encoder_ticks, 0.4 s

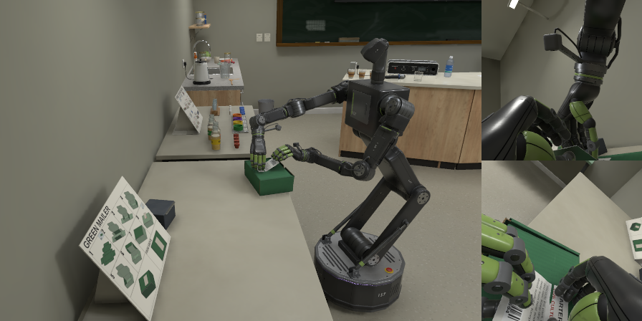R joints 75 4 -70 38 93 -64 -50, 619 13 894, 0 -2 -100, 25 97 -2, 29, tips 15 24 124, 21 68 125, 4 69 124, -12 70 122, -27 72 110. L joints 25 1 -63 83 -82 -78 109, 545 -4 922, 93 9 -35, -30 -36 -88, 14, tips 15 -32 124, 21 -61 125, 4 -61 125, -12 -62 122, -28 -64 109. Torso joints 424. Base. Camera 1143 1609 1610, -24 -90 -38, -97 26 -1
2897,2098,1251,2485,3103,1317,1474,29,15,24,124,21,68,125,4,69,124,-12,70,122,-27,72,110,2331,2065,1334,2987,1120,1157,3285,14,15,-32,124,21,-61,125,4,-61,125,-12,-62,122,-28,-64,109,424,0,0,2048

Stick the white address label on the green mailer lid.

2892,2095,1248,2477,3100,1316,1470,21,15,31,123,21,66,125,4,67,125,-12,70,122,-27,71,110,2327,2068,1326,2996,1120,1148,3283,14,16,-33,124,21,-62,125,4,-62,126,-12,-62,122,-28,-64,109,424,0,0,2048
